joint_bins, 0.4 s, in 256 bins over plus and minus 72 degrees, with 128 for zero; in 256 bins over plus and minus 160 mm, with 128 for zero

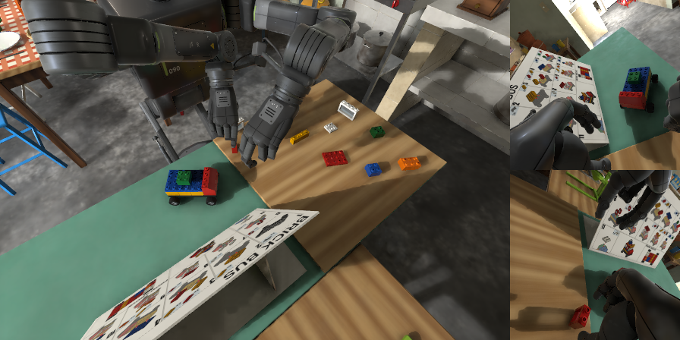R joints 129 5 -108 123 88 -92 145, 362 -11 76, -1 1 -100, 85 -52 -1, 33, tips 15 13 124, 15 80 125, 6 43 74, -10 40 66, -21 39 60. L joints 101 22 -74 85 102 -72 -17, 509 -25 162, 0 0 -100, -17 99 0, 44, tips 15 -17 124, 24 -77 126, 6 -77 126, -10 -40 66, -22 -39 59. Torso joints 206. Base. Camera 768 -229 592, -44 32 -84, 59 80 -1

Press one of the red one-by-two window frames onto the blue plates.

123 125 122 129 121 130 133 89 128 128 128 128 128 128 128 128 128 128 128 128 128 128 128 128 128 128 128 128 128 128 119 128 128 128 128 128 128 128 128 128 128 128 128 128 128 128 128 128 128 128
